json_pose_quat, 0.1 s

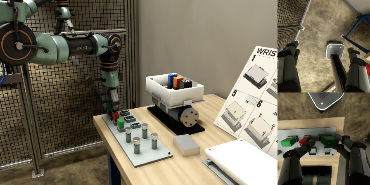R 343 -212 38, 0 0 -100, 49 87 0, 45, tips 0 -31 145, 12 37 147, -12 24 144. L 547 297 242, 0 0 -100, 0 -100 0, 126, tips 0 75 145, 12 -74 147, -12 -74 147. Base. Camera -212 -764 384, 74 57 -34, 61 -80 -1
{"right": {"position": [0.343, -0.212, 0.038], "rotation": [0.002, -0.251, -0.968, 0.002], "gripper": 0.045, "thumb": [0.000, -0.031, 0.145], "index": [0.012, 0.037, 0.147], "middle": [-0.012, 0.024, 0.144]}, "left": {"position": [0.547, 0.297, 0.242], "rotation": [0.000, 1.000, 0.000, 0.000], "gripper": 0.126, "thumb": [0.000, 0.075, 0.145], "index": [0.012, -0.074, 0.147], "middle": [-0.012, -0.074, 0.147]}, "base": [0.000, 0.000, 0.000]}

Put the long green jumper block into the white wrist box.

{"right": {"position": [0.343, -0.211, 0.038], "rotation": [0.002, -0.252, -0.968, 0.001], "gripper": 0.060, "thumb": [0.000, -0.034, 0.145], "index": [0.012, 0.041, 0.146], "middle": [-0.012, 0.046, 0.147]}, "left": {"position": [0.547, 0.298, 0.242], "rotation": [0.000, 1.000, 0.000, 0.001]}}
